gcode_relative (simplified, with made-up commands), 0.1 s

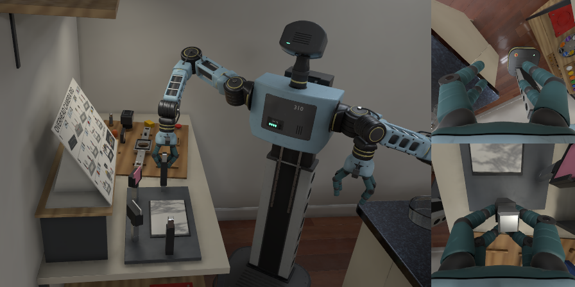R 310 -410 135, 22 10 -97, 59 -80 5, 19, tips 19 -16 130, 19 19 131, -19 5 130, -19 -4 131. L 361 300 300, 0 0 -100, 0 -100 0, 60, tips 19 38 131, 19 -38 131, -19 -37 131, -19 38 131. Base. Camera 1510 353 978, -81 -37 -46, -46 89 9

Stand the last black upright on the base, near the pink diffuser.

T1 G91 G1 X0.0 Y0.1 Z-3.0 A0.0 B0.0 C0.0 S4.0
T2 G91 G1 X0.0 Y0.0 Z0.0 A0.0 B0.0 C0.0 S60.3
